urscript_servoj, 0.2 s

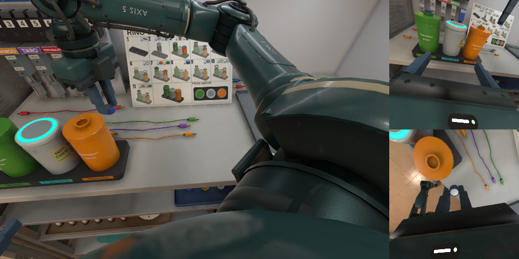R joints 96 39 -79 99 -82 104 39, 456 -167 222, -1 0 -100, 37 -93 0, 22. L joints 50 72 -82 129 -53 -12 -64, 433 127 126, 66 -73 -18, -75 -67 0, 105. Torso joints 398. Base. Head -48 46. Camera 84 -60 478, 47 -52 -72, -74 -67 0
servoj([1.6835, 0.6885, -1.3813, 1.7287, -1.4319, 1.8206, 0.6862]) # right
rq_move(203) # right
servoj([0.8735, 1.2651, -1.4352, 2.2535, -0.9205, -0.2179, -1.1115]) # left
rq_move(11) # left
set_torso([0.398])
set_base([0.000, 0.000, 0.0000])
set_head([-0.8324, 0.7980])

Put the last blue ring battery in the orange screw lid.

servoj([1.6770, 0.5384, -1.4008, 1.5642, -1.4769, 1.7947, 0.6629]) # right
rq_move(224) # right
set_head([-0.8310, 0.7977])
